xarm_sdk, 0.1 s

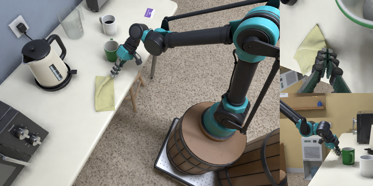R 811 25 929, 28 57 -77, -33 -70 -64, 1. Camera 464 468 1766, 19 -43 -89, -90 -44 2
arm.set_servo_cartesian([810.9, 25.0, 928.7, -140.6, -0.2, -25.7])
arm.set_gripper_position(4)

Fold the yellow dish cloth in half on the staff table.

arm.set_servo_cartesian([810.8, 25.0, 929.3, -140.1, -0.2, -25.2])
arm.set_gripper_position(159)
